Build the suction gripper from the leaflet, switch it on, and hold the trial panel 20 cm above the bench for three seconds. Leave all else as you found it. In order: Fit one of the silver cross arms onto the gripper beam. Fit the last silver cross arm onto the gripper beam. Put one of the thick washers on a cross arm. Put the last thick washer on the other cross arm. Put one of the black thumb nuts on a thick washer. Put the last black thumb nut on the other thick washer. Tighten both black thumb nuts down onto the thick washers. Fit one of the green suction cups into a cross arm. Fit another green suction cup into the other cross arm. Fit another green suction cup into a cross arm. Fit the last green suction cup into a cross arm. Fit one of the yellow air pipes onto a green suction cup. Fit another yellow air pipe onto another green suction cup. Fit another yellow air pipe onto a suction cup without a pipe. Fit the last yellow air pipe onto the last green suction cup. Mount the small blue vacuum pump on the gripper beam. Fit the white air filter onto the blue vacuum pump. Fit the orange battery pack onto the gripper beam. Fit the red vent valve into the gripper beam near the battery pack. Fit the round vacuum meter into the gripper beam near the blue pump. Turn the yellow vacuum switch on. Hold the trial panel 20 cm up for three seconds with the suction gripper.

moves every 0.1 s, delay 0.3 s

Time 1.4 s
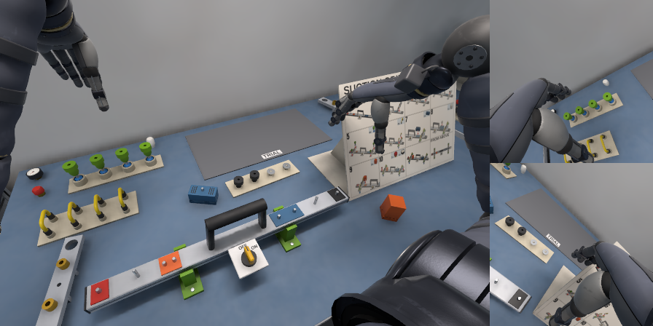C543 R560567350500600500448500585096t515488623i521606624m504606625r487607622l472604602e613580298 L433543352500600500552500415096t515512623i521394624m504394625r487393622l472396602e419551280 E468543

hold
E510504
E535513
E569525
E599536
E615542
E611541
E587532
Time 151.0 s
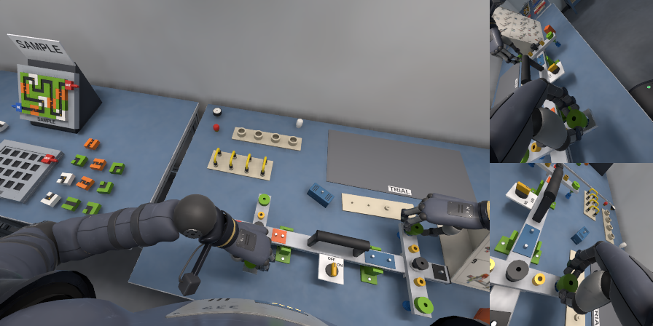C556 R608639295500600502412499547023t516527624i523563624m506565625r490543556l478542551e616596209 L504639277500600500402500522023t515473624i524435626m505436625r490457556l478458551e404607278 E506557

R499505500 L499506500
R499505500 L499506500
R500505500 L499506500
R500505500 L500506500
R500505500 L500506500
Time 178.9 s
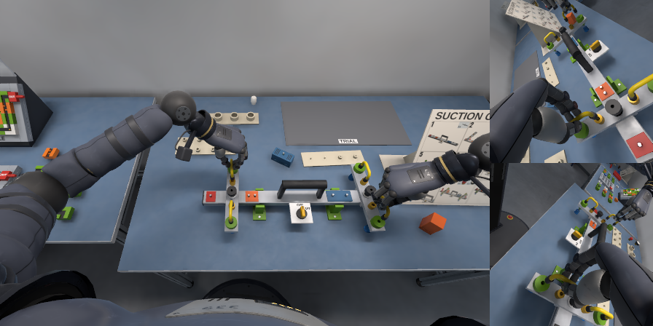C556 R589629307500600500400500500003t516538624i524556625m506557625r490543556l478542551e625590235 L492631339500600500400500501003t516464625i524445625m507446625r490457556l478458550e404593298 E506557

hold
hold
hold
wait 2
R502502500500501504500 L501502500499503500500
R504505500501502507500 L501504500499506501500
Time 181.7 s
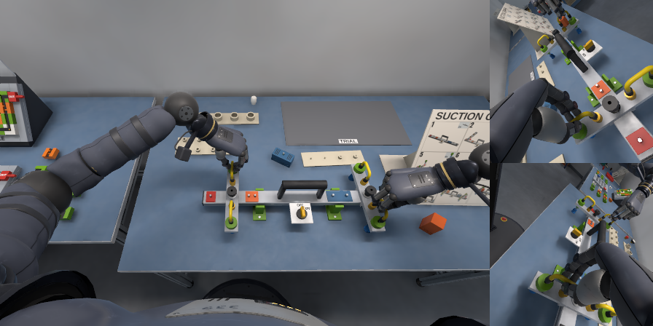C556 R590632307495600501400495503003t516538624i524556625m506557625r490543556l478542551e624591232 L493633339500600500400500508003t516464625i524445625m507446625r490457556l478458550e406593298 E506557

R501506500t502514495i497491497 L500504500
R501506501 L500505501
Rt500509497i499496499
R500499500 L500500500
hold
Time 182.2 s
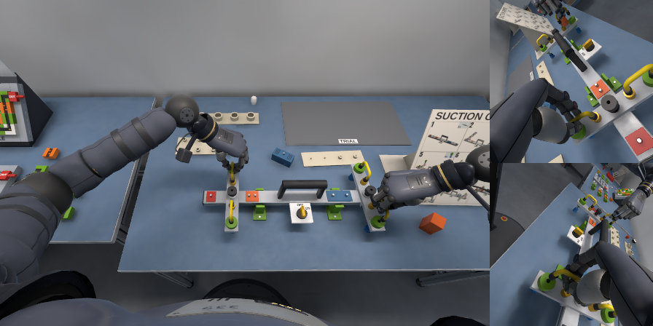C556 R590635307495600501400495503000t516545622i523553624m506552623r490543556l478542551e624592233 L493634339500600500400500508003t515464625i524445625m507447625r490457556l478458550e406594298 E506557

Rt501508497i499495498m500497499
hold
Ri499494498
Rt501509497
R500501501
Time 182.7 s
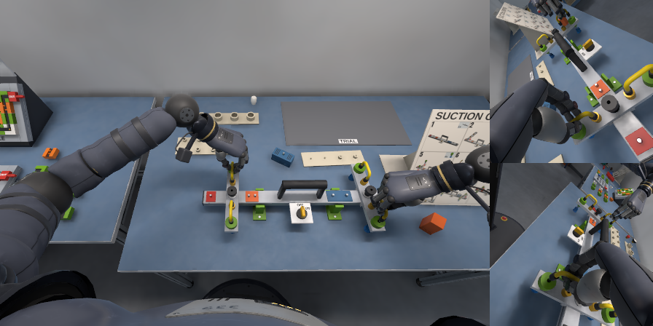C556 R590635307495600501400495503000t516545623i523553625m506552623r490543556l478542551e624592232 L493634339500600500400500508003t516464625i524446625m506447625r490457556l478458550e406594298 E506557

R500502501
Rm500496499
hold
Ri498494498
R500500500t500510496m499496498
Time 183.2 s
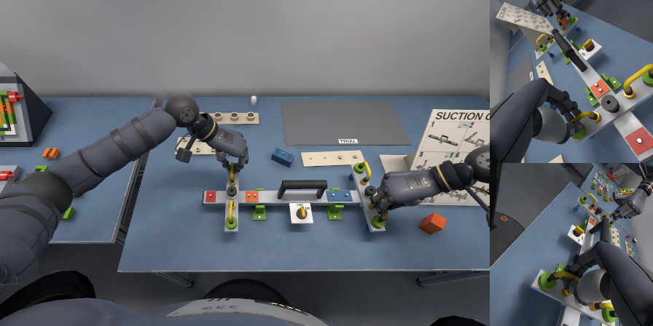C556 R590635307495600501400495503000t516545623i524553625m506552624r490543556l478542551e624592232 L493634339500600500400500508003t516464625i524446625m506447625r490457556l478458550e406594298 E506557

hold
R500502500i499493498 L500502501
R500503500t501510496 L500503501
R500504500
R500504501m500496498 L500504500
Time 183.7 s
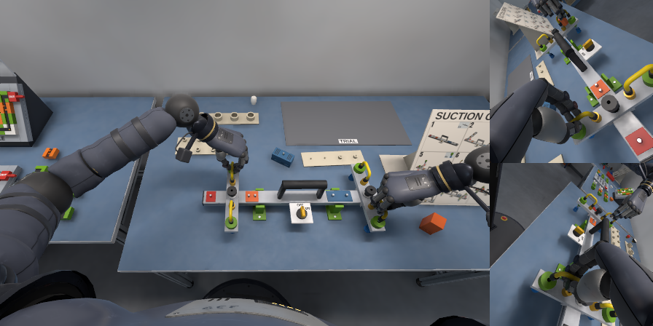C556 R590635307495600501400495503000t516545623i523553625m506551624r490543556l478542551e624592232 L493634339500600500400500508003t516464625i524446625m506447625r490457556l478458550e406594298 E506557

R499505501
R499504501i498494497
R500504500t501508497i498495498m500497499
R500504500t501510496i498494497 L500504500
Rm500496498
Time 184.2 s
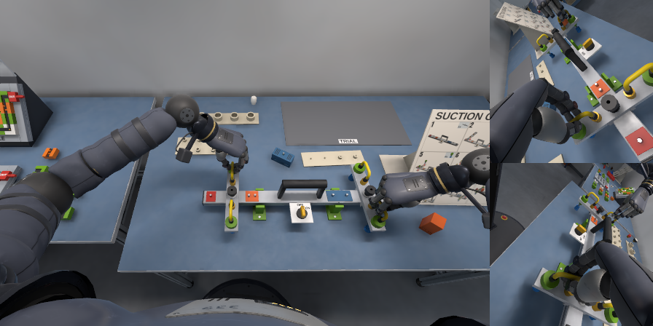C556 R590638307495600501400495503000t516545623i524552625m506551624r490543556l478542551e623593232 L493635339500600500400500508003t515464625i524446625m506447625r490457556l478458550e406594298 E506557

Rt501508497i499495498m500497498
Rt501510496i499494498m499496498
hold
hold
R500501500t500503498i499499498m500501499r500499502l500499501
R500501499t500491501i501508500m501510501r500499503l501498506
